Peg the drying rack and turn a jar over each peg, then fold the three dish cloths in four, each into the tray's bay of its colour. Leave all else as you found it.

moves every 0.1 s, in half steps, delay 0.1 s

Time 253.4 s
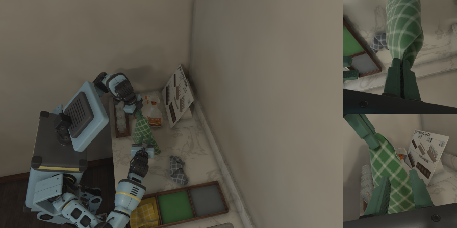C546 R471758467509511599600500491030e437769343 L464750490532595499534490593002e407733547

R497502503500508500500 L510502507493470501500
R497504503500508500500 L510502507492466499500
R497504503500508500500 L510502507490466498500
R497504503500508500500 L509502508489464500500
R497502503500508500500 L509502508491464501500
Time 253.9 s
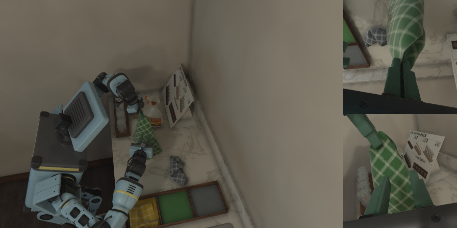C546 R471759467515510598599500485030e436764342 L466750491532595501511496599002e407732547

R497504503500508500500 L508500508492464499500
R494504504500508500500 L508500508492464499500
R496504505500508500500 L508502508491466501500
R496504505500508500500 L508502506489466500500
R496504505500508500500 L510502507489464500500
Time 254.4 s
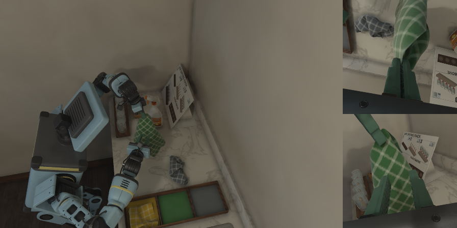C546 R469759469522510597597500478030e432754342 L468751494531595503478504597002e407732546

R494502504498506499500 L510502507492464499500
R497502503500508500500 L508502506492466499500
R497502503500508500500 L508500506491466501500e496492494
R496502505500508500500e482458516 L510500507491464501500
R496502505500508500500e484464517 L510502507492464499500
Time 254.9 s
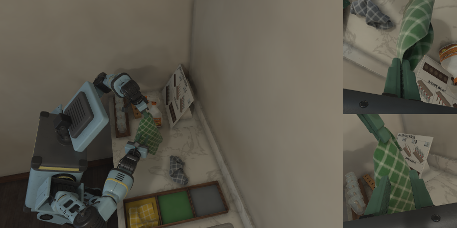C546 R468760470529510595596500471030e427740346 L471751495530595505447512584002e407731544

R497504503500508500500e490476513 L510504507492466499500
R497502503500508500500e497488507 L508502506489466500500
R496504505499508502500e499494506 L508502506489464500500
R496506505498508499500e501496507 L508504506491464501500
R497504503498508499500e501496507 L508502506492466499500
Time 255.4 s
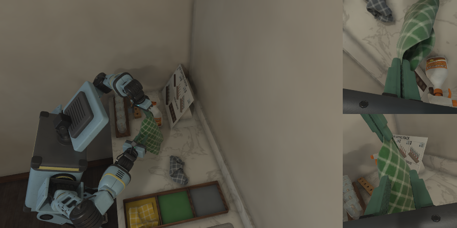C546 R467761471536510593593501464030e425735349 L473752497529596506423519560002e407731543

R497502503500508500500e501494507 L508500506492466499500
R496502505500508500500e501496507 L508502508491464501500
R496502505500508500500e501494507 L509502508489464500500
R497504503500508500500e501494509 L509500508490466498500
R497502503500508500500e501494509 L508500508492466499500
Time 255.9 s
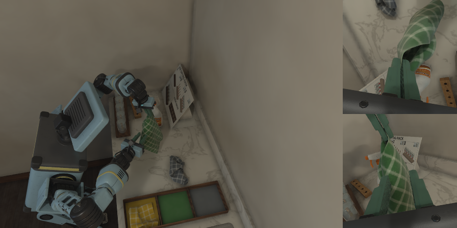C546 R466762472543511590590500457030e425733351 L476752499526596507407523530002e408731541

R497504503500508500500e502494510 L508502506491464501500
R497502503500506500500e502492510 L509500504491466501500
R498502504500504500500e501496507 L506502502496480500500
Re501500503
R500500500
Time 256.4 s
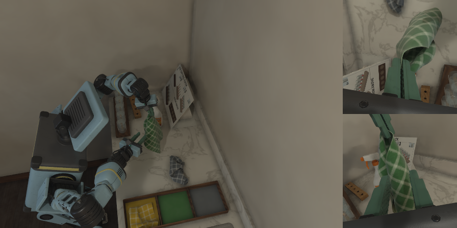C546 R466763472549511587587500451030e425732353 L478753500525597508403525501002e408730539

hold
hold
hold
hold
hold
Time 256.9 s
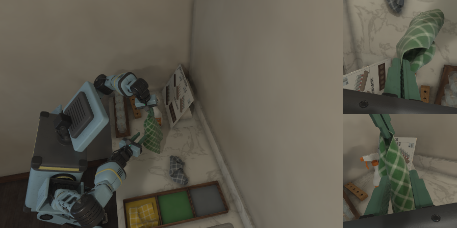C546 R466763472549510587587500451030e425732353 L478753500525597508403525501002e408731539

hold
hold
hold
hold
hold
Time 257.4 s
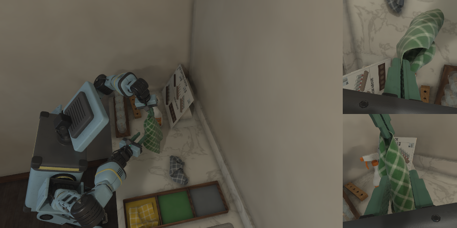C546 R466763472549510587587500451030e425732353 L478753500525597508403525501002e408731539

hold
hold
hold
hold
hold
hold
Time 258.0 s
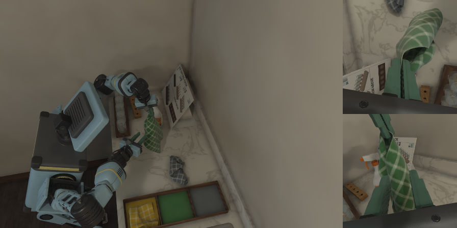C546 R466763472549510587587500451030e425732353 L478753500525597508403525501002e408731539

hold
hold
hold
hold
hold
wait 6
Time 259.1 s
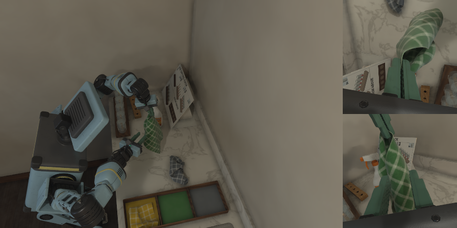C546 R466763472549510587587500451030e425732353 L478753500525597508403525501002e408731539

hold
hold
R499500502500502500500 L500500500498496499500
R501500507503510499500 L500500500496486498500
R504500515503518497500e514488534 L500500500496478500500
R505500519502520496500e519490541 L501502498496474500500
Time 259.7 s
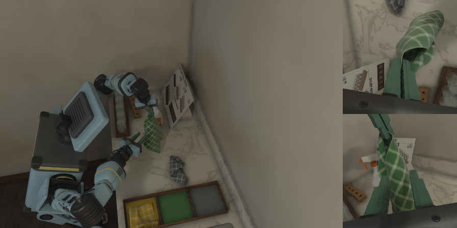C546 R466763473552510585585500448030e426731355 L478753500525597508403525496002e408730539

R505500519501522498500e521492544 L501502498494472499500
R504500517503522497500e522494546 L499502497494472498500
R504500517503522497500e524498550 L498502499496472498500
R503498519503522497500e526502552 L501500498496472500500
R506500518503524497500e527506555 L501502498494470499500
